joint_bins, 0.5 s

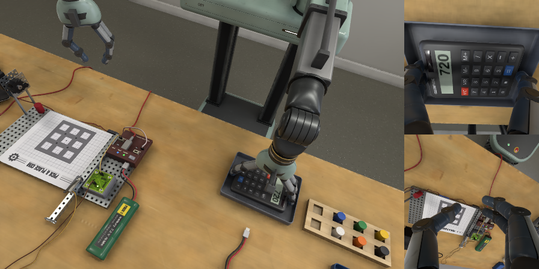R joints 16 98 159 4 -100 -134, 601 -308 196, 0 7 -100, -48 87 6, 34, tips 0 -26 145, 12 25 147, -12 25 146. L joints 4 81 187 0 -81 86, 648 212 16, 0 0 -100, -1 -100 0, 126, tips 0 83 141, 12 -81 143, -12 -81 143. Torso joints 655. Camera 1008 139 605, -59 -18 -79, -41 91 9

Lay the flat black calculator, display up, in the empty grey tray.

128 128 128 128 128 128 71 128 128 128 128 128 128 128 128 128 128 143 123 128 113 128 255 128 128 128 128 128 128 128 128 128 128
